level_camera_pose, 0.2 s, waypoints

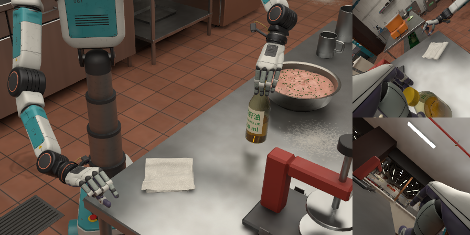R -171 859 908, 66 55 -51, 43 -84 -34, 27, tips 15 16 122, 15 79 123, 7 37 87, -8 32 78, -18 32 70. L 276 708 1265, 0 100 0, 41 0 91, 61, tips 15 -10 122, 21 -86 123, 4 -85 123, -12 -86 119, -28 -87 105. Camera 914, 0 55 84, 100 -1 0
R457715477566555449543416466027t500500500i500500500m500500500r500500500l500500500 L569677566500600500541500591061t500500500i500500500m500500500r500500500l500500500

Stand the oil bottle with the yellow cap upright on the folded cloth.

Ri500501500m499500500r500500499 L569678566500600500541500591061
